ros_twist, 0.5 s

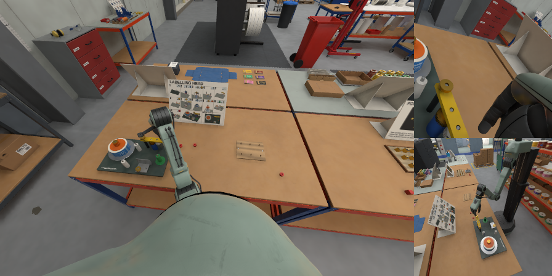R 555 328 173, 1 1 -100, 77 64 2, 17, tips 20 31 149, 20 82 151, 8 52 89, -13 49 80. Base. Head 7 52. Camera 105 9 769, 61 8 -79, 12 -99 0

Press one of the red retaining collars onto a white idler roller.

twist: {linear: {x: 0.095, y: -0.137, z: -0.186}, angular: {x: -0.01, y: 0.01, z: 0.01}}
gripper: {position: 0.017}
thumb: {thumb_x: 0.000, thumb_y: 0.000, thumb_z: 0.000}
index: {index_x: 0.000, index_y: 0.000, index_z: 0.000}
middle: {middle_x: 0.000, middle_y: 0.000, middle_z: 0.000}
ring: {ring_x: 0.000, ring_y: 0.000, ring_z: 0.000}
cmd_vel: {linear: {x: 0.000, y: 0.000}, angular: {z: 0.000}}
head: {pan: 0.00, tilt: 0.00}
